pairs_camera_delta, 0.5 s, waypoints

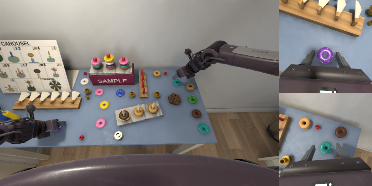R 250 -108 748, -18 18 97, 91 -34 23, 70. L -436 167 622, -11 16 98, 97 -21 14, 70. Base. Head -2 56. Camera 627, 0 -56 -83

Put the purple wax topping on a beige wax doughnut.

R: position x=+0 y=+0 z=+0 | L: position x=+0 y=+1 z=+2 | base forward=+0 left=+0 turn_left=+0.0
